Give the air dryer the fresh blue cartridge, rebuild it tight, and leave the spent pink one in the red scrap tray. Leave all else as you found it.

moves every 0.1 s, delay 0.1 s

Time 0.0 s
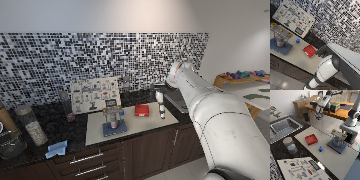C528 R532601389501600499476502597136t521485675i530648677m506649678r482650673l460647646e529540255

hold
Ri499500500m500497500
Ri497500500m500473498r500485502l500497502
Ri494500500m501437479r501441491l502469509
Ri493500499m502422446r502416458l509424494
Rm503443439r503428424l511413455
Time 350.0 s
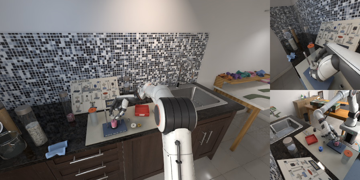C528 R463623398453570446424500565018t522539676i522594677m509564589r486560580l469559572e528554314

R502470499
R501470499
R501470499
R501469500
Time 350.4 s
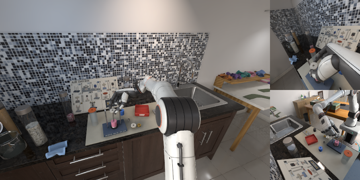C528 R464610398453570446424500565018t522539676i522594677m509564589r486560580l469559572e528552311

R502470500500500500500
R506474500500501500500
R516482500500504500500
R526491501500507500500
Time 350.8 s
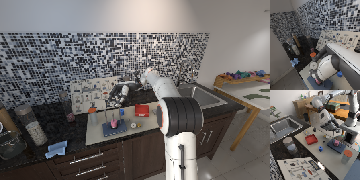C528 R467599399452570448426500568018t522539676i522594677m509564589r486560580l469559572e529551308

R529496501500508501500
R530499501500508500500
R530500501500508500500
R530499501500508500500
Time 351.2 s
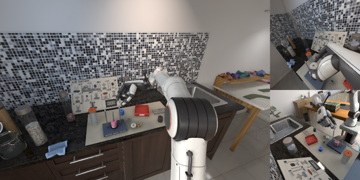C528 R479598400445570454436500577018t522539676i522594677m509564589r486560580l469559572e533548302

R530499501499507500500
R530499501500507499500
R530500501500508499500
R529500500500508500500
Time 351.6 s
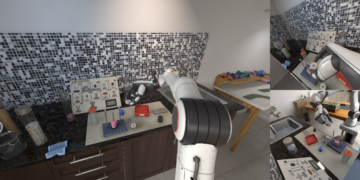C528 R493598402440570461446500584018t522539676i522594677m509564589r486560580l469559572e536546298

R529502501500507500500
R528506501500507499500
R525512501500506499500
R520518500500505499500
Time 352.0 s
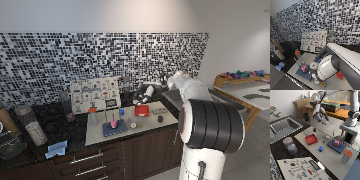C528 R503600403436570467455500589018t522539676i522594677m509564589r486560580l469559572e538545296

R513524500500503500500
R507526499500502500500
R503527499
R501528499
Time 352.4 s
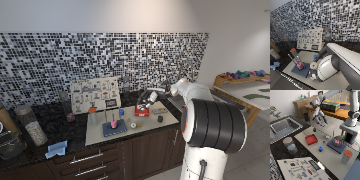C528 R508613403435570470459500591018t522539676i522594677m509564589r486560580l469559572e540546297

R500528499
R500529499
R499528499
R499529499
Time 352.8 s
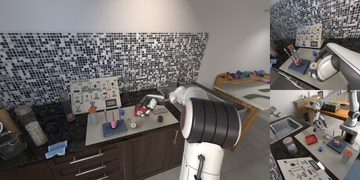C528 R508626404435570470458500591018t522539676i522594677m509564589r486560580l469559572e541547301

R499528499
R500528499
R500526499
R500523499
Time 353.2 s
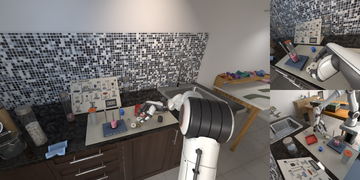C528 R508639404435570470458501591018t522539676i522594677m509564589r486560580l469559572e542550305

R500519499
R500515499
R501510499
R501505499
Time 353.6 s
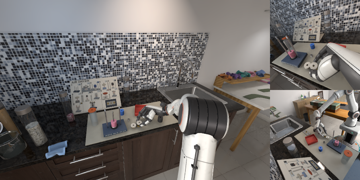C528 R508646404435570470458500591018t522539676i522594677m509564589r486560580l469559572e543552308

hold
hold
hold
R500500499
R499501499
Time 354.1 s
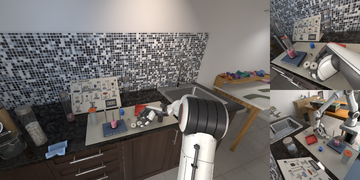C528 R508647404435570470459500591018t522539676i522594677m509564589r486560580l469559572e543552308

R499502500
R499502500
R500502499t501509498i501493499r500501499
hold
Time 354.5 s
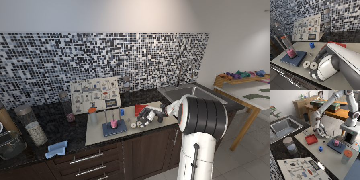C528 R508648404435570470459500591018t522539676i522594677m509564589r486560580l469559572e543552309

R500501499
R500501499
R500501499
R500501499
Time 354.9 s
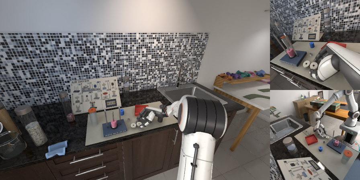C528 R508648404435570470459500591018t522540676i522594678m509564589r486561579l469559572e543552309

R500502499
hold
R500499499
hold
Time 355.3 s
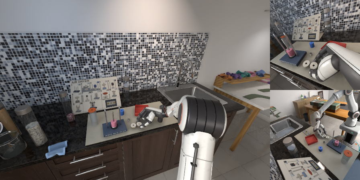C528 R508649404435570470459500591018t522540676i522594678m509564589r486561579l469559572e543552310

R500499499
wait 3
Rt500505499i501495499
Rt500501500i500499500
Rt500499500i500501500
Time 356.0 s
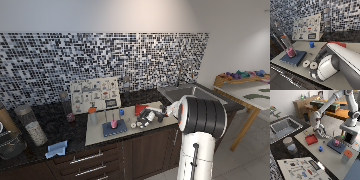C528 R508649404435570470459500591018t522540676i522595678m509564589r486561579l469559572e543552310

Rt500498500i500502500
Rt500498500i500502500
Rt500497500i500503500
Rt500497500
Rt500496500i500502500m500498507r500500504l501497504
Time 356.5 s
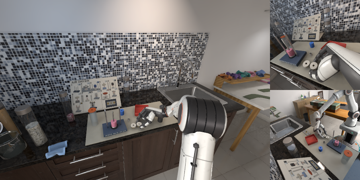C528 R508649404435570470459500591023t522537676i522598678m509564589r486561579l469559572e543552310

Ri500502500m500497510r500498505l501496505
Rt499498500m500498512r500497510l501497508
R500498499m499500509r500499506
R500497499m499501506r500500505l501499504
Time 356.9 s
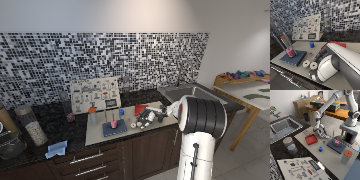C528 R508649404435570470459500591026t522533676i522600678m509561600r486558587l470556579e543552309

R500495499r500500503l500500502
R500492499t500499500m500500502l500500503
R500490499r499500503
R500490499r500500503l501500502
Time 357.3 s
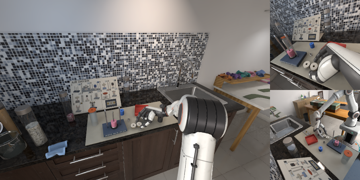C528 R508647404435570470459500591027t521533676i522601678m509562604r486558591l470555582e543552309

R500491499r500499502
R500494499
R500496499
hold
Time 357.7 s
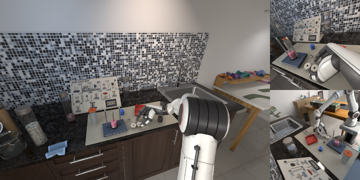C528 R508644404435570470459500591027t521533676i522601678m509561605r486557593l470555584e543551307

hold
Ri499500500
hold
R500498499
R500495499
R500490499
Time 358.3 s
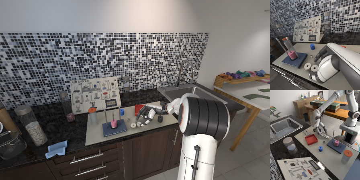C528 R508643404435570470459500591027t521533676i521601678m509561605r486557593l470555584e542551307

R500484499
R500478499
R500470499
R501466498
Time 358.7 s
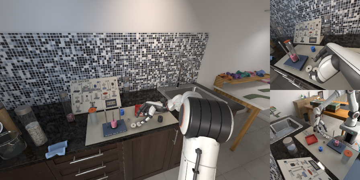C528 R508633404435570470459500591027t521533676i521601678m509561605r486557593l470555584e541549303

R500465498
R500464499
R500464500
R500466499
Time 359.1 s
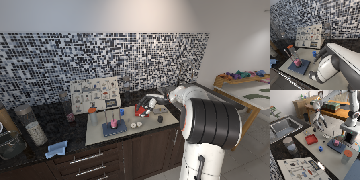C528 R508618404435570471459500591027t521533676i521601678m509561605r486557593l470555584e540546298

R498466499
R494466499500498500500
R488468498500496500500
R480474497500494500500
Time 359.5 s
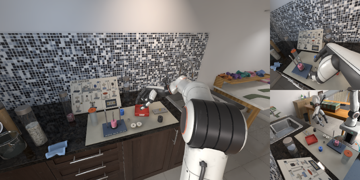C528 R505603404436570469457500590027t521533676i521601678m509561605r486557593l470555584e538545295

R473483496500493500500
R468491496500491501500
R467496497500490501500
R466499497500490501500
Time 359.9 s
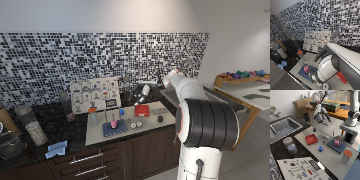C528 R492599402441571461445501584027t521533676i521601678m509561605r486557593l470555584e536546299

R466500497500491501500
R465499496500491501500
R466499495500491500500
R466499495500491500500
